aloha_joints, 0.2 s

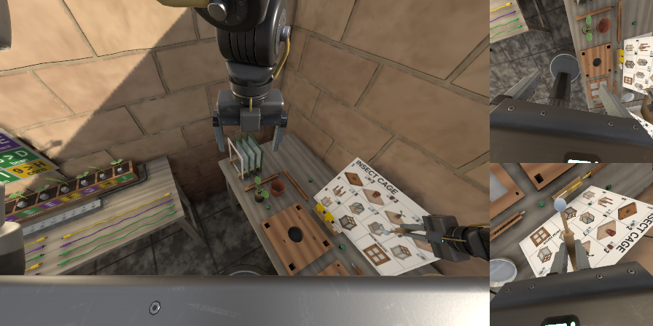R joints -7 112 -63 126 9 -11 1, 284 -540 264, 43 11 -90, 89 11 44, 15. L joints 131 1 -95 108 -72 37 -159, 387 -9 562, 0 0 -100, 0 -100 0, 110. Torso joints 940. Base. Head 0 52. Camera 125 0 829, 62 0 -79, 0 -100 0
[2.278, 0.024, -1.650, 1.888, -1.259, 0.649, -2.772, 1.00, -0.122, 1.957, -1.101, 2.205, 0.149, -0.197, 0.015, 0.14, 0.940, 0.000, 0.000, 0.000, 0.001, 0.906]

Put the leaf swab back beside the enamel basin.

[2.279, 0.024, -1.650, 1.888, -1.259, 0.649, -2.772, 1.00, -0.130, 2.014, -1.178, 2.163, 0.134, -0.140, 0.261, 0.06, 0.940, 0.000, 0.000, 0.000, 0.000, 0.906]
